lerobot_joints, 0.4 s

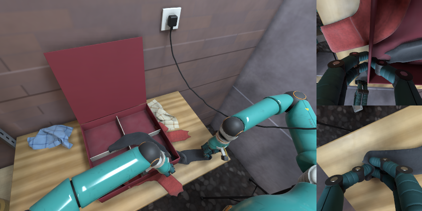R joints 111 69 -76 136 88 -81 22, 376 -130 756, 2 4 -100, 33 94 4, 0, tips 0 -4 140, 12 8 145, -12 8 145. L joints 114 80 -81 134 97 -55 -99, 397 91 789, 1 -42 -91, 100 3 0, 0, tips 0 8 144, 12 -7 146, -12 -7 146. Torso joints 307. Base. Camera 224 278 1447, 56 -34 -75, -43 -90 8
{"right_j1.pos": 110.8, "right_j2.pos": 69.4, "right_j3.pos": -76.3, "right_j4.pos": 136.2, "right_j5.pos": 87.8, "right_j6.pos": -81.4, "right_j7.pos": 21.7, "right_grip.pos": 0, "right_thumb_x.pos": 0.0, "right_thumb_y.pos": -3.7, "right_thumb_z.pos": 140.2, "right_index_x.pos": 11.5, "right_index_y.pos": 8.1, "right_index_z.pos": 144.7, "right_middle_x.pos": -11.5, "right_middle_y.pos": 7.9, "right_middle_z.pos": 144.8, "left_j1.pos": 114.4, "left_j2.pos": 80.0, "left_j3.pos": -80.7, "left_j4.pos": 134.4, "left_j5.pos": 96.5, "left_j6.pos": -55.4, "left_j7.pos": -99.4, "left_grip.pos": 0, "left_thumb_x.pos": 0.0, "left_thumb_y.pos": 7.7, "left_thumb_z.pos": 144.2, "left_index_x.pos": 11.5, "left_index_y.pos": -6.9, "left_index_z.pos": 146.0, "left_middle_x.pos": -11.5, "left_middle_y.pos": -6.7, "left_middle_z.pos": 146.2, "t1.pos": 306.6, "forward.pos": 0.0, "left.pos": 0.0, "turn_left.pos": 0.0}

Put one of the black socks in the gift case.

{"right_j1.pos": 111.2, "right_j2.pos": 69.3, "right_j3.pos": -76.1, "right_j4.pos": 136.0, "right_j5.pos": 88.6, "right_j6.pos": -81.7, "right_j7.pos": 21.6, "right_grip.pos": 0, "right_thumb_x.pos": 0.0, "right_thumb_y.pos": 17.2, "right_thumb_z.pos": 127.2, "right_index_x.pos": 11.5, "right_index_y.pos": -12.9, "right_index_z.pos": 133.5, "right_middle_x.pos": -11.5, "right_middle_y.pos": -13.1, "right_middle_z.pos": 133.6, "left_j1.pos": 114.4, "left_j2.pos": 80.2, "left_j3.pos": -80.6, "left_j4.pos": 134.3, "left_j5.pos": 96.5, "left_j6.pos": -55.4, "left_j7.pos": -99.6, "left_grip.pos": 0, "left_thumb_x.pos": 0.0, "left_thumb_y.pos": -21.1, "left_thumb_z.pos": 124.1, "left_index_x.pos": 11.5, "left_index_y.pos": 17.4, "left_index_z.pos": 131.7, "left_middle_x.pos": -11.5, "left_middle_y.pos": 19.2, "left_middle_z.pos": 131.4, "t1.pos": 306.6, "forward.pos": 0.0, "left.pos": 0.0, "turn_left.pos": 0.0}
